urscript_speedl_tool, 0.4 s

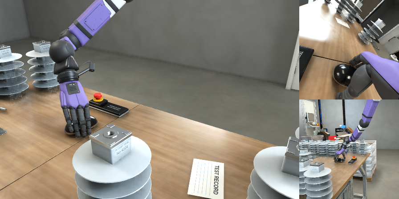R -212 413 704, 0 100 0, 45 0 -89, 93, tips 15 -7 122, 21 101 120, 4 102 123, -13 102 120, -28 100 99. Base. Camera 428, 0 42 91, 100 1 0

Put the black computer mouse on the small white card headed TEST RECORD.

speedl(in_tool([0.001, -0.001, 0.003, 0.00, 0.00, 0.00]), a=5)
rq_move(34)
set_thumb([0.000, 0.024, 0.001])
set_index([0.000, -0.019, 0.005])
set_middle([0.000, -0.019, 0.002])
set_ring([0.000, -0.017, 0.000])
set_little([0.001, -0.015, 0.008])
set_base([0.000, 0.000, 0.000])
